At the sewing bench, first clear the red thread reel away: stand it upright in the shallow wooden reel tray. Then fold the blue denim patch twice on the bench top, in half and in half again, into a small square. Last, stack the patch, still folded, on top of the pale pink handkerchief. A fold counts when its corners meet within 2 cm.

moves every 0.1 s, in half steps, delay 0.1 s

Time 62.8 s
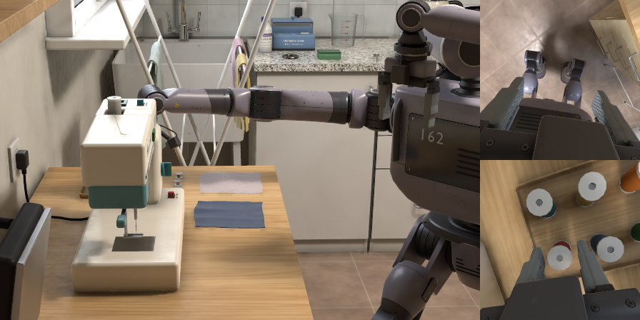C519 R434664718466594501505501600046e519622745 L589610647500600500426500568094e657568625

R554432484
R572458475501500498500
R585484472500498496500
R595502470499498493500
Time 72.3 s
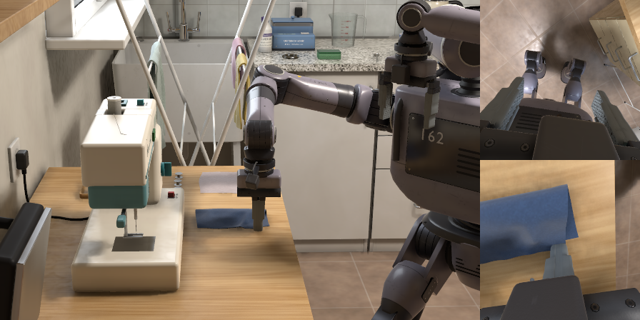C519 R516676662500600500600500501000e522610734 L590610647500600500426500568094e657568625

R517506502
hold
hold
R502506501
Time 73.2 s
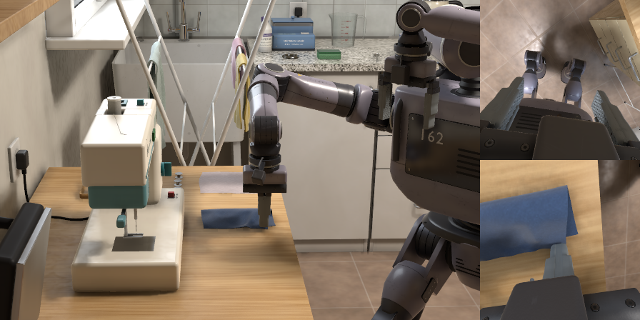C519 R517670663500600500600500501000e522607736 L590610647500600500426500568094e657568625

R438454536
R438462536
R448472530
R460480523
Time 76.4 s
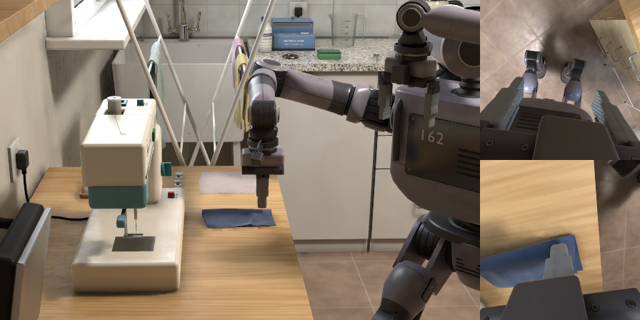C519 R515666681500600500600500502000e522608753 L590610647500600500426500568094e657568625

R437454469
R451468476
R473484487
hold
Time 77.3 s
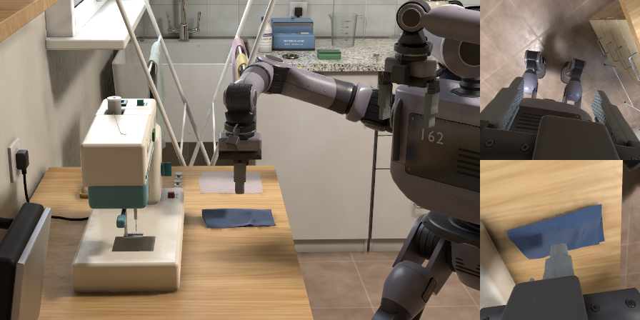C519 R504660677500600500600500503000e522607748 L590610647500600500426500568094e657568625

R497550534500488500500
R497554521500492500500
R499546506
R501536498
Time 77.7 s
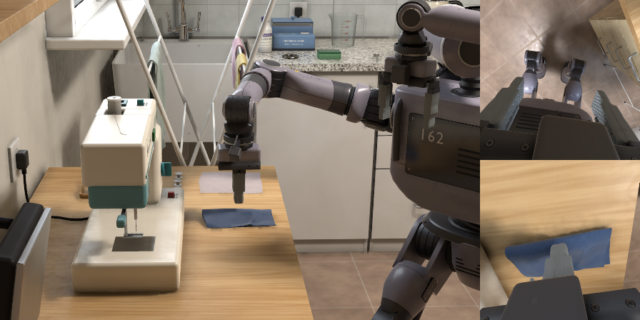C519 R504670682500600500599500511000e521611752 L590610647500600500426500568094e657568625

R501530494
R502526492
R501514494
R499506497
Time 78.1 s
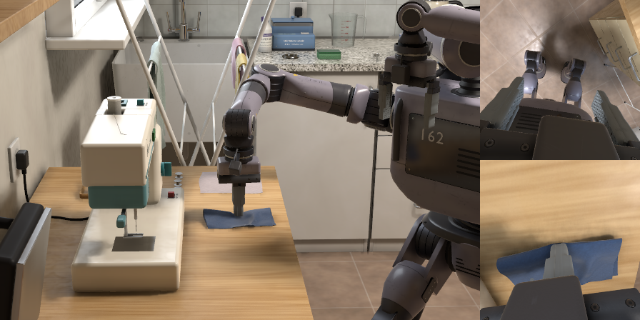C519 R504676681500600500599500511000e521613751 L590610647500600500426500568094e657568625

hold
hold
hold
R495472497500500500510e504484497
R486444493499500497525e504476491
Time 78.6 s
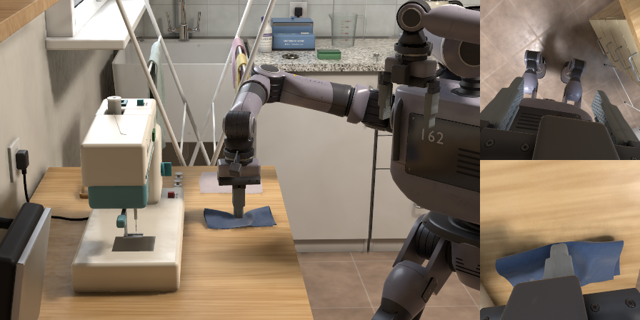C519 R504676681500600500599500511000e521612751 L590610647500600500426500568094e657568625

R457444479499500493500e502480463
R430466466501500489538
R429484463503500490500
R445490471502500492500
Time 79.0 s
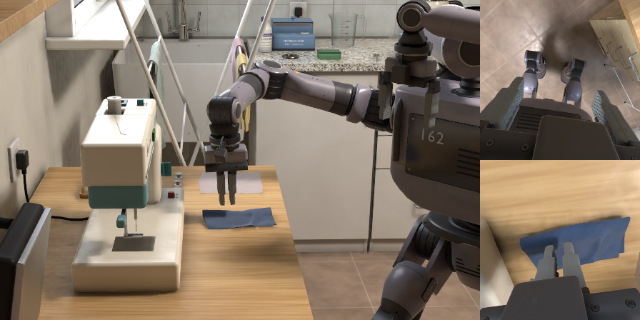C519 R493666676506600501599494511038e521610739 L589610647500600500426500568094e657568625

R469496485500500496500
hold
hold
hold
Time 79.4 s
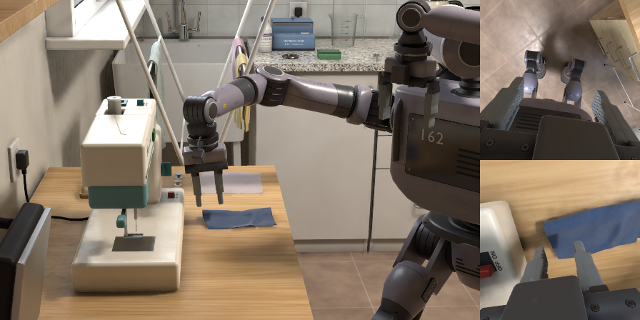C519 R488665673509600501599491511038e522611734 L589610647500600500426500568094e657568625

R503522499500498500500
R505546498500496500500
R505558498500496500500
R504552500500496500500
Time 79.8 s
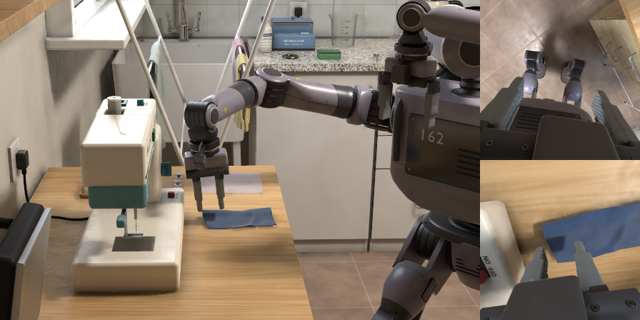C519 R489671673509600501599491513038e521614734 L589610647500600500426500568094e657568625

R504530500
R503510499
hold
R503506499501500498462
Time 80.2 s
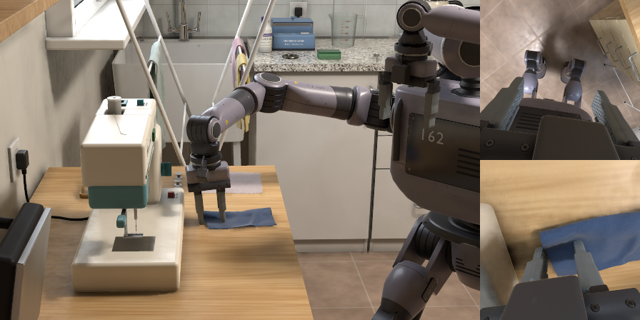C519 R489676673508600501599492514038e521615734 L590610647500600500426500568094e657568625

hold
hold
R503506499
hold
R500506500500500500500
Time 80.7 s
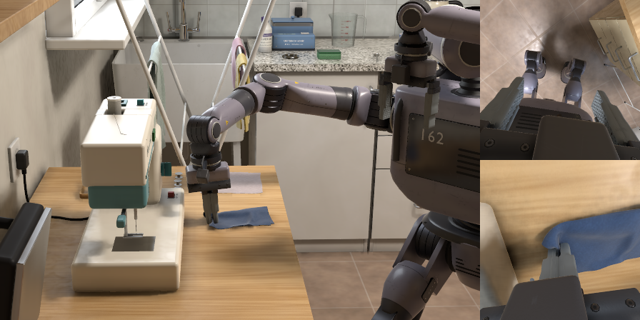C519 R489676672509600501599491514004e521615734 L590610647500600500426500568094e657568625

hold
hold
R508480502498500508500
R516454503497500521500
R523436502495500529500
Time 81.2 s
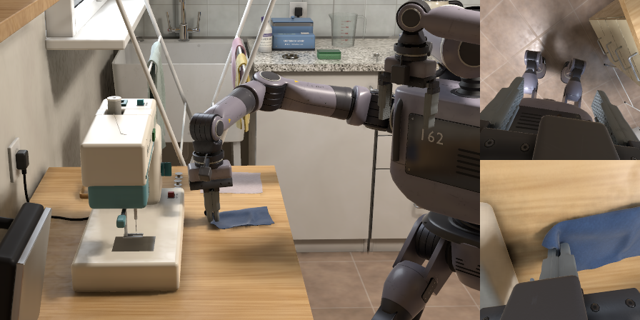C519 R491672673501600500599499514004e521612738 L589610647500600500426500568094e657568625

R528440502497500530500
R538452505497500534500
R547466508495500538500e511466541
R556482509494500539500e510474534
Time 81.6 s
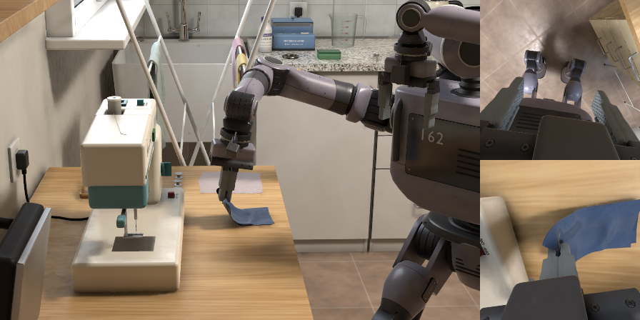C519 R498661674476597496596524514004e523605747 L590610647500600500426500568094e657568625

R558498508496500536500
R558518508497500530500
R555530507496500522500
R548536506497500516500
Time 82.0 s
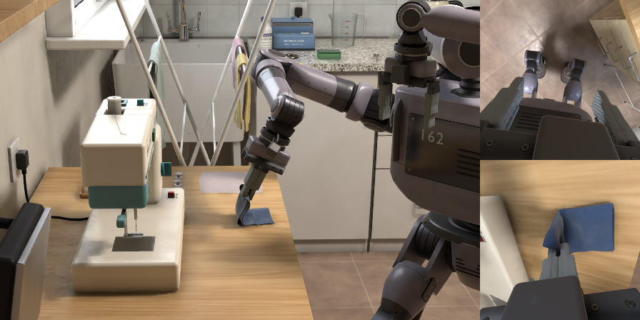C519 R511664676455589493588546513004e523603750 L590610647500600500426500568094e657568625

R539536506500500509500
R525524503500500504500
hold
hold
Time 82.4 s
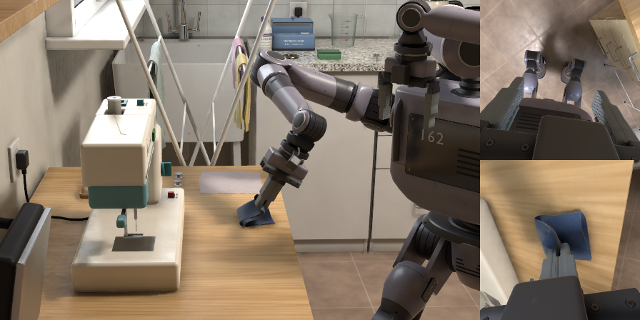C519 R516669676450586493586550512004e523604748 L590610647500600500426500568094e657568625

hold
R511510510500492500500
R522518519500486500526
R518514518500490500500
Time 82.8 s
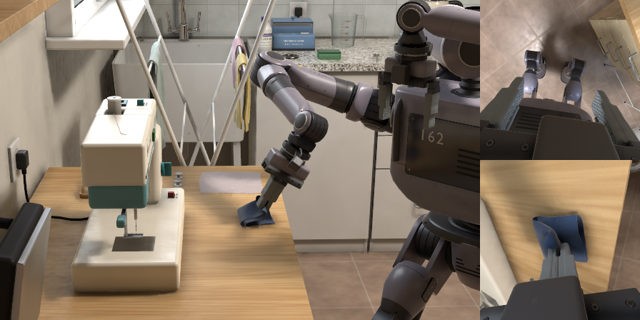C519 R519671678451587490585550517004e523605750 L590610647500600500426500568094e657568625

hold
hold
hold
hold
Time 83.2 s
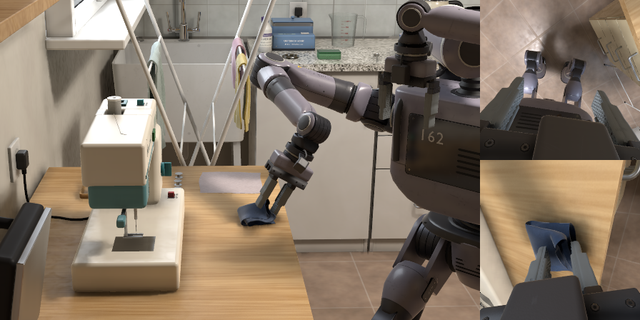C519 R519671679451587489585550518030e523605751 L590610647500600500426500568094e657568625

R500496500501500498500
R504478502503500488500
R508458502505500476504
R502450501510500456500e506484514
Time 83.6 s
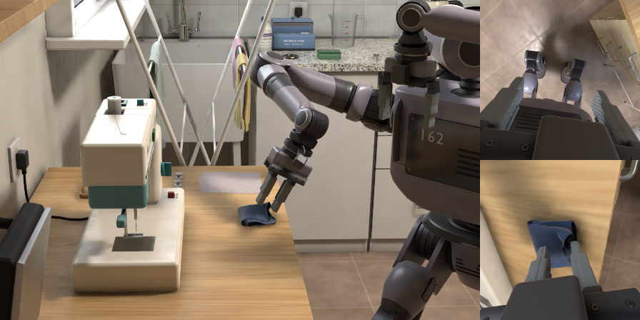C519 R520667679459591491589542519034e523604753 L590610647500600500426500568094e657568625

R492454498514500440500
R485464495510498443500
R485480495509498455500
R491492496505500476500
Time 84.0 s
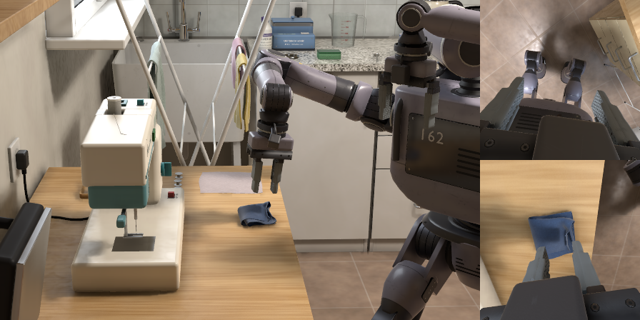C519 R518659679496600499598504521034e523604752 L590610647500600500426500568094e657568625

R499498497502500492503
hold
hold
hold
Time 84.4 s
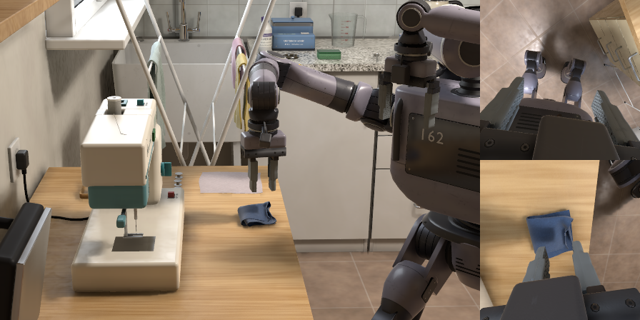C519 R518659678500600500598500521037e523604751 L590610647500600500426500568094e657568625

hold
hold
R479524507500496500500
R463548513500494500500
R471560510
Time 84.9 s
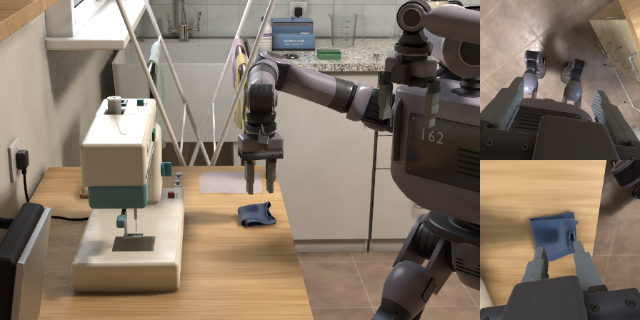C519 R514664680500600500597500523037e522607752 L590610647500600500426500568094e657568625

R488556503500498500500
R497548501
R499542502
R500524500500500500497
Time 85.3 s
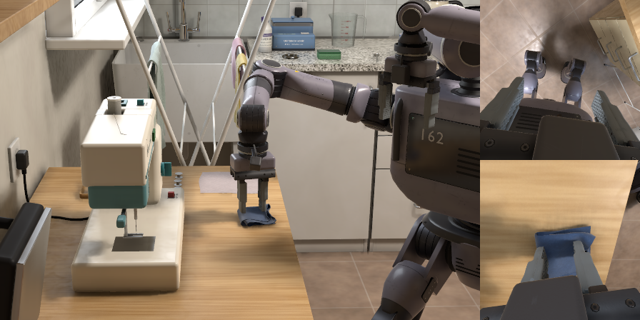C519 R512674680500600500597500524037e521611752 L589610647500600500426500568094e657568625

hold
R501504498500500500490
R500502500500500500490
R500500500500500500510
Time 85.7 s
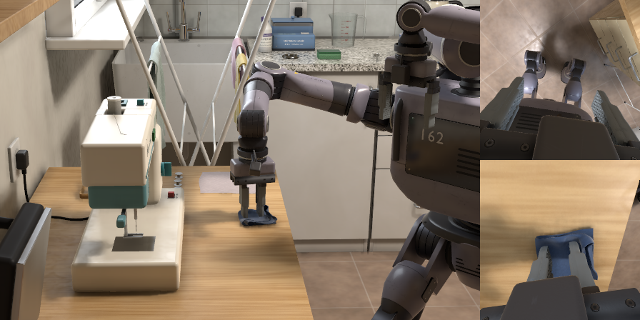C519 R512675680500600500597500524026e521611752 L590610647500600500426500568094e657568625

hold
hold
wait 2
R510472498500500504500e505482503
R520448496497500510504e508472506
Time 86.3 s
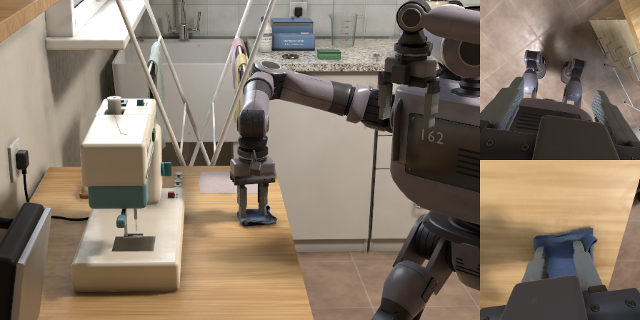C519 R512675680500600500597500524036e522610752 L589610647500600500426500568094e657568625

R535450493497500516500
R542470492496500518500
R530488493497500512500
hold
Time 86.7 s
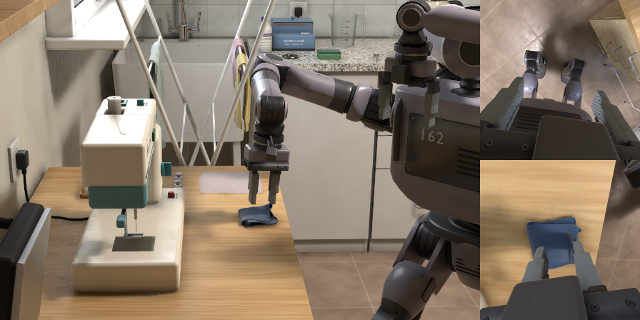C519 R519666679489599497596512524040e523605752 L590610647500600500426500568094e657568625

R500500500
hold
hold
hold
R500522500
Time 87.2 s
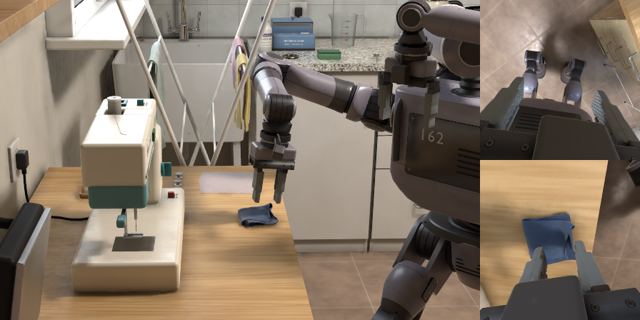C519 R520666679488599497596512524040e523605752 L590610647500600500426500568094e657568625

R503544499
R504554500
R503546499
R502528501
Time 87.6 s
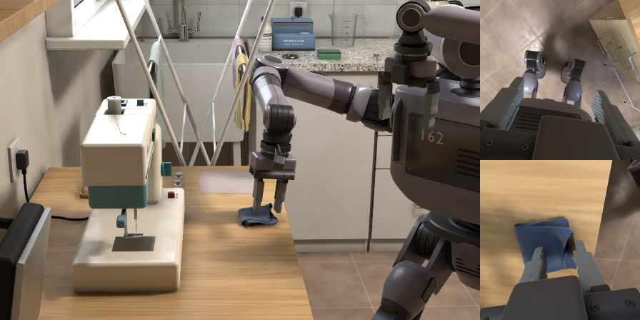C519 R520674678489599497596512524040e522609751 L590610647500600500426500568094e657568625

hold
hold
R500506500500500500460
hold
hold
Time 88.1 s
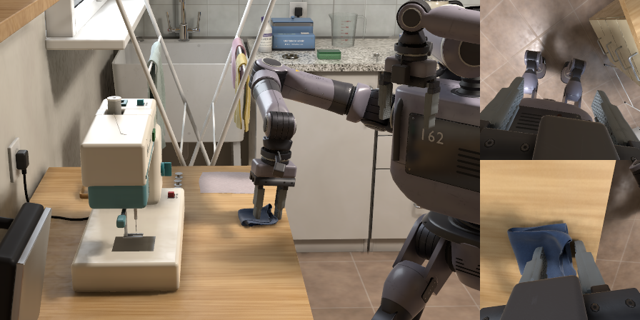C519 R520676678488599497596512524040e522609751 L590610647500600500426500568094e657568625

hold
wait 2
R501508503
hold
hold
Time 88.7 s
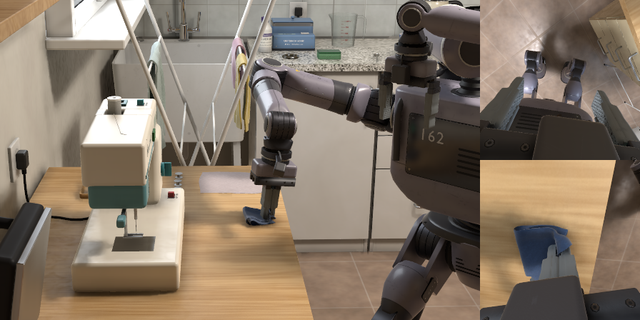C519 R520675678488599496596513524004e522609751 L590610647500600500426500568094e657568625

R497478501
R492448503502502501500e507476508
R485422513501502503500e512468517
R480418528500502504500
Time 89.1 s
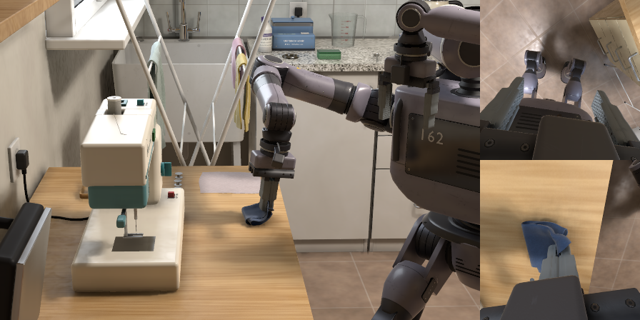C519 R519666679487599497596513523004e523605753 L590610647500600500426500568094e657568625

R473442556498506504500
R467474582500508504500
R466496597500508504500
R468504598500510504500
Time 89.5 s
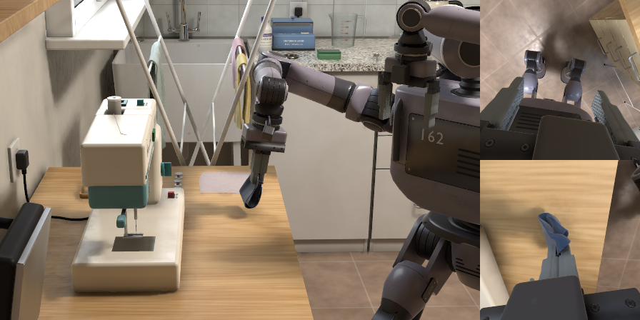C519 R512658695484599497597516518004e526609769 L590610647500600500426500568094e657568625

R468506598502510505500
R465506599501510507500
R465506599499510506500
R467506600500510504500
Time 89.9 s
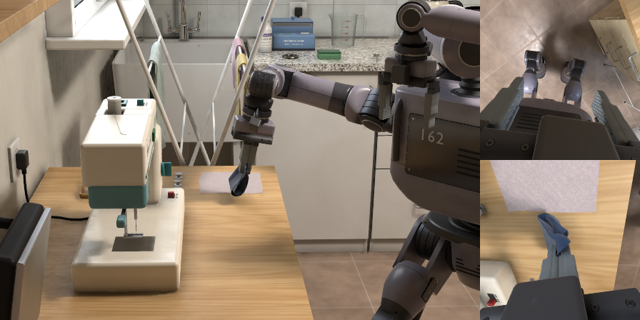C519 R505659716480598497597520511004e533622786 L590610647500600500426500568094e657568625

R468506598502510505500
R469506592502510505500
R474504576500508504500e532550529
R481504557501506503500
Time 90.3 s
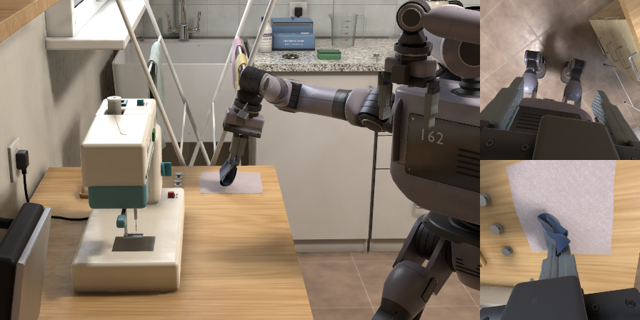C519 R499660735477597498597523505004e541634796 L590610647500600500426500568094e657568625

R490502531
R495502511
hold
hold
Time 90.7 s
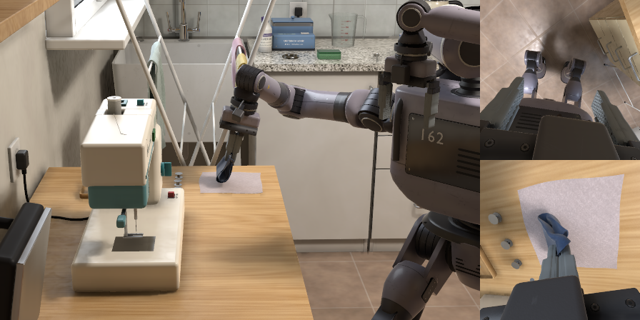C519 R498661739476597499597524504004e543637797 L590610647500600500426500568094e657568625

hold
R500498500
hold
R500502500499500502500
R498522499500500504500
R498540499498502508500
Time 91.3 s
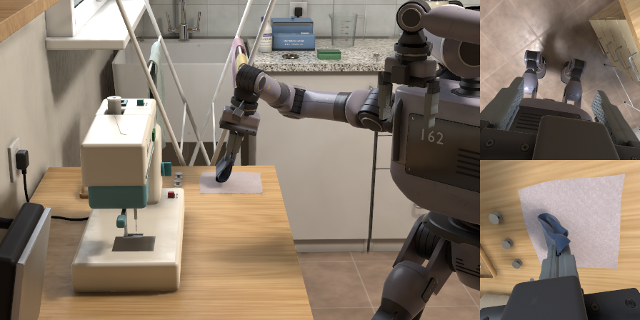C519 R498662739475597499597525504004e543637798 L590610647500600500426500568094e657568625

R508544502499502511500
R519536503500500513500
R524532501499500515500
R522526500497500514500
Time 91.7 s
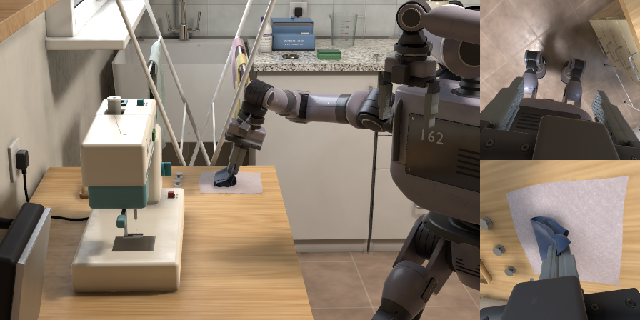C519 R501671739466594499594534504004e549642801 L590610647500600500426500568094e657568625

R513516500
R504506500501500503500
hold
hold
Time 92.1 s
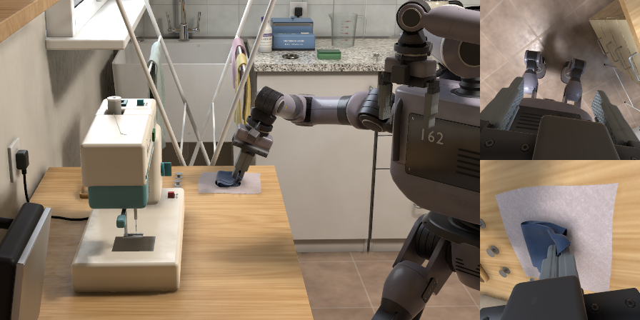C519 R502673739463593499593537504004e551644803 L590610647500600500426500568094e657568625

R500498500500500500526
hold
R500500500
hold
hold
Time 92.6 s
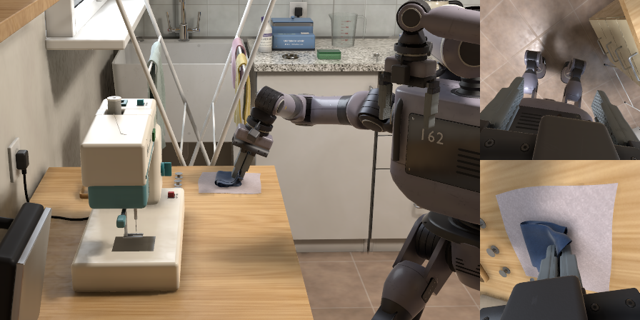C519 R502673739463593499593537504030e551644803 L590610647500600500426500568094e657568625

hold
R502494501
R506468501500500491500
R509440500501500480506
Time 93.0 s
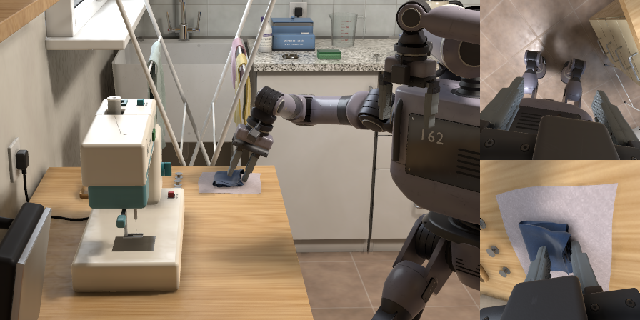C519 R503672739463593499593537503030e550643802 L590610647500600500426500568094e657568625

R495438497502500470500
R478452494501500467500
R480474495500500478500
hold
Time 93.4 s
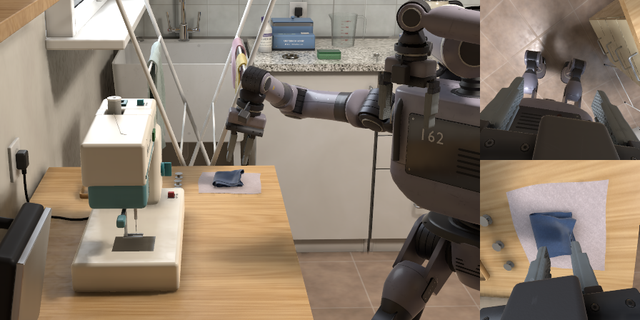C519 R501660738483599499598517503036e542634797 L589610647500600500426500568094e657568625

hold
hold
hold
hold
R491520518502502492500
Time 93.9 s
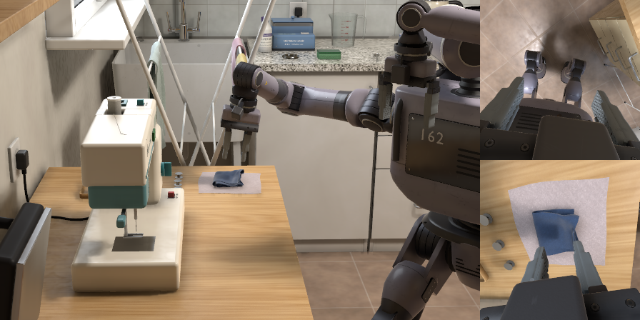C519 R500660738484599499599516504036e542634797 L590610647500600500426500568094e657568625

R483540534501506485500
R487552527500506487500
R497550512501502494500
R499546502
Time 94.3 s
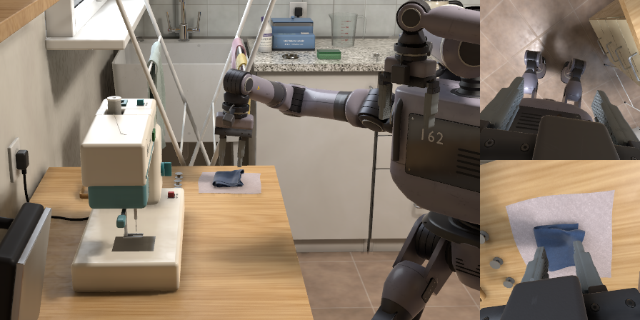C519 R498668743493600500600507501036e544636798 L589610647500600500426500568094e657568625

R499538502
R500522500
hold
R500502500
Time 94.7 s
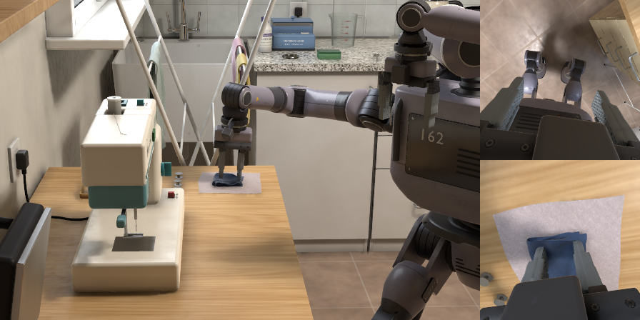C519 R498674743493600500600507501036e545636799 L590610647500600500426500568094e657568625

hold
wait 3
R503472499499500502503
R509442495499500506524
R529422487500498513500
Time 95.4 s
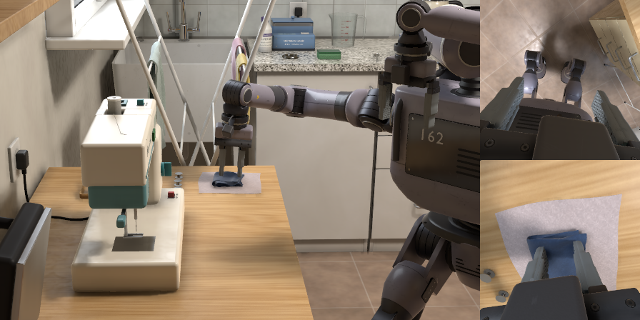C519 R499668743491600500600509501036e544636799 L589610647500600500426500568094e657568625

R546420483499498515540e495506496
R549428482499498515528
R544438483499498515500
R541444484500498513512e496470503
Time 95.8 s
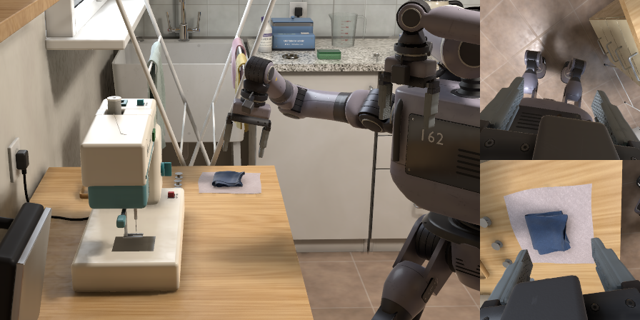C519 R508653739479598499598521503082e543636798 L589610647500600500426500568094e657568625

R535452488501498512500e498458504
R528462489500498509500e498464504
R516478494e497480501
R505492498e500492500
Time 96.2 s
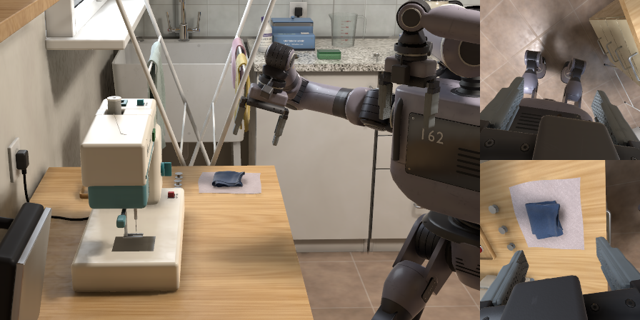C519 R514645737472596499596528504094e543629798 L590610647500600500426500568094e657568625

hold
hold
R486528493501502494470
R469556487502506487460
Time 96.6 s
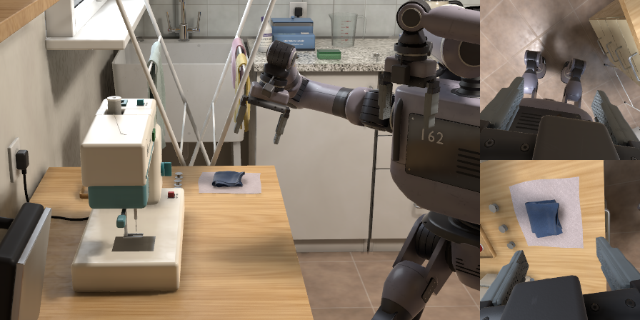C519 R513647736474597499596526503094e543629798 L590610647500600500426500568094e657568625

R457576483500508482460
R455582483500510482460
R460572482501508485460
R469554487499506488460
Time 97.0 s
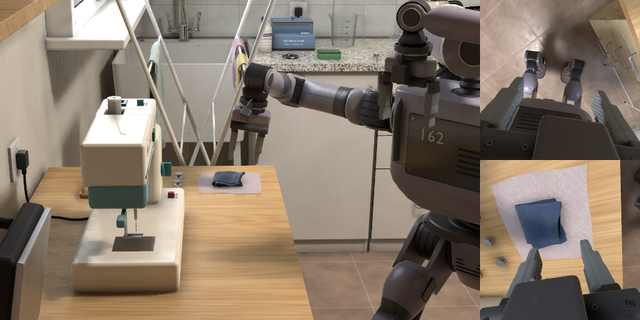C519 R505663733487599501599513497025e541628796 L589610647500600500426500568094e657568625

R483530494498504495475
hold
hold
hold
hold
